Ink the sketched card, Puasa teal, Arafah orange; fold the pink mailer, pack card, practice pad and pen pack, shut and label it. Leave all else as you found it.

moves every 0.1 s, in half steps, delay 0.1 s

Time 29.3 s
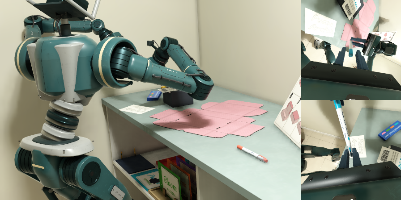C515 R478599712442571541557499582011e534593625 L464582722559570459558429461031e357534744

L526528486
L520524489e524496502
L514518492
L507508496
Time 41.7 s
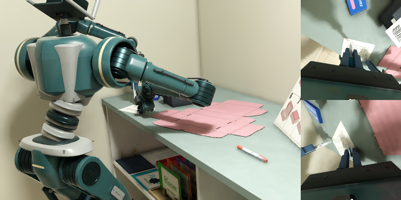C515 R473636710472567569526574438011e534597613 L467618742500600500574500433011e398534740

L501502501
hold
L500502500
hold
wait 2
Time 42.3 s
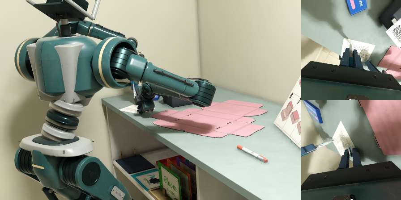C515 R473636710472567569526574438011e534597613 L467618742500600500574500433011e398534740

L500502500
L500504500
L499504501
L499504501
hold
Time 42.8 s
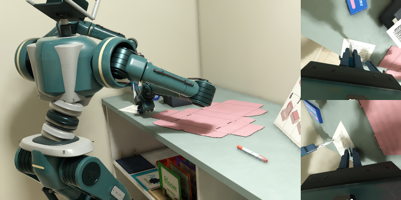C515 R473636710472567569526574438011e534597613 L467619742500600500574500433011e398535740

hold
L500502500
L499502499
hold
L497502500
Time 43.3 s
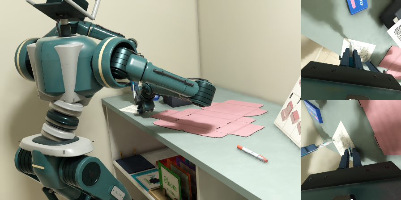C515 R473636710472567569526574438011e534597613 L467619741500600500574500433011e397535740

L497502500
L497502500499500501500
hold
L497500500
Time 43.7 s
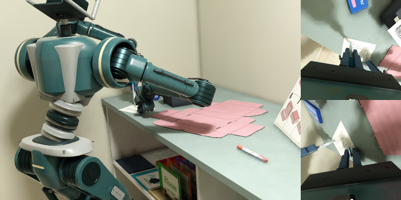C515 R473636710472567569526574438011e534597613 L466619741500600499574499433011e397535741

hold
L499502499
hold
L499502499
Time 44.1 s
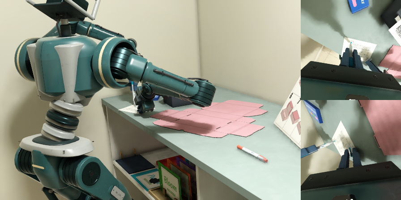C515 R473636710472567569526574438011e534597613 L466619741500600499574500433011e397534741

hold
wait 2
L497502500
hold
L497502500
